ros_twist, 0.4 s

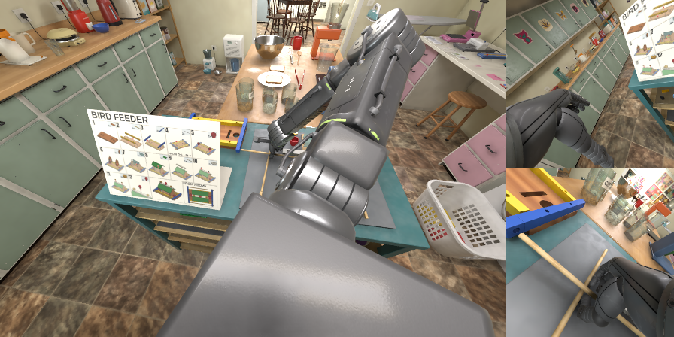R 269 -539 14, -1 15 -99, 36 -92 -14, 9, tips 15 24 91, 15 55 92, 6 37 62, -9 34 55, -18 32 49. L 532 171 192, 25 -6 -97, -93 25 -26, 81, tips 13 10 103, 18 -89 104, 3 -90 105, -11 -90 102, -24 -88 86. Base. Head -60 52. Camera 90 -66 559, 31 -53 -79, -87 -50 0

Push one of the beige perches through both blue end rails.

right_twist: {linear: {x: 0.016, y: 0.008, z: -0.015}, angular: {x: 0.01, y: 0.00, z: 0.00}}
right_gripper: {position: 0.010}
right_thumb: {thumb_x: 0.000, thumb_y: 0.000, thumb_z: 0.000}
right_index: {index_x: 0.000, index_y: 0.000, index_z: 0.000}
right_middle: {middle_x: 0.000, middle_y: 0.000, middle_z: 0.000}
right_ring: {ring_x: 0.000, ring_y: 0.000, ring_z: 0.000}
right_little: {little_x: 0.000, little_y: 0.000, little_z: 0.000}
left_twist: {linear: {x: 0.000, y: 0.000, z: 0.000}, angular: {x: 0.00, y: 0.00, z: 0.00}}
left_gripper: {position: 0.081}
left_thumb: {thumb_x: 0.000, thumb_y: 0.000, thumb_z: 0.000}
left_index: {index_x: 0.000, index_y: 0.000, index_z: 0.000}
left_middle: {middle_x: 0.000, middle_y: 0.000, middle_z: 0.000}
left_ring: {ring_x: 0.000, ring_y: 0.000, ring_z: 0.000}
left_little: {little_x: 0.000, little_y: 0.000, little_z: 0.000}
cmd_vel: {linear: {x: 0.000, y: 0.000}, angular: {z: 0.000}}
head: {pan: 0.00, tilt: 0.00}
